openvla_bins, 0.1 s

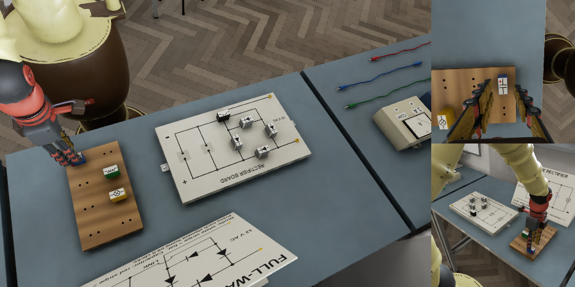R -379 19 689, -9 45 89, -39 -84 39, 38. Camera 743, 9 -46 -88

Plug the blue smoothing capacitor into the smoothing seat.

127 130 133 128 128 128 73
